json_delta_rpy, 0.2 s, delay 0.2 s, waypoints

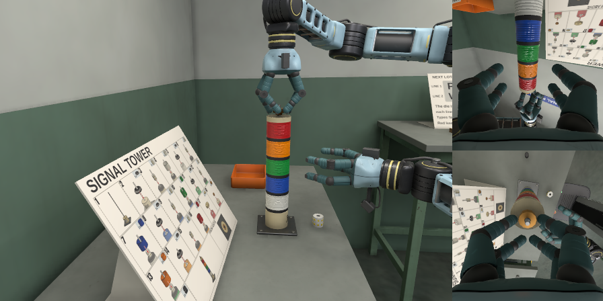R 522 -102 311, 0 0 -100, -99 -16 0, 30, tips 18 -23 130, 19 23 130, -19 10 126, -19 -10 126. L 432 -71 190, 88 -48 0, 48 88 0, 74, tips 19 45 131, 19 -45 131, -19 -45 131, -19 45 131. Base. Camera 551 650 407, 13 -96 -25, -99 -13 -2

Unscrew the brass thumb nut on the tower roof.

{"right": {"position": {"x": 17.4, "y": -7.1, "z": -0.4}, "rotation": {"roll": -0.3, "pitch": -0.3, "yaw": -63.8}, "grip": 0.29, "thumb": {"thumb_x": 0.0, "thumb_y": -1.1, "thumb_z": 1.0}, "index": {"index_x": 0.0, "index_y": 1.0, "index_z": 0.5}, "middle": {"middle_x": 0.0, "middle_y": 13.4, "middle_z": 4.6}, "ring": {"ring_x": 0.0, "ring_y": -12.9, "ring_z": 4.5}}, "left": {"position": {"x": -0.5, "y": -0.4, "z": -0.6}, "rotation": {"roll": -0.1, "pitch": 0.2, "yaw": -0.6}, "thumb": {"thumb_x": 0.0, "thumb_y": 0.1, "thumb_z": 0.0}, "index": {"index_x": 0.0, "index_y": -0.1, "index_z": 0.0}, "middle": {"middle_x": 0.0, "middle_y": -0.1, "middle_z": 0.0}, "ring": {"ring_x": 0.0, "ring_y": 0.2, "ring_z": 0.0}}, "base": {"forward": 0.3, "left": -1.0, "turn_left": 0.0}}
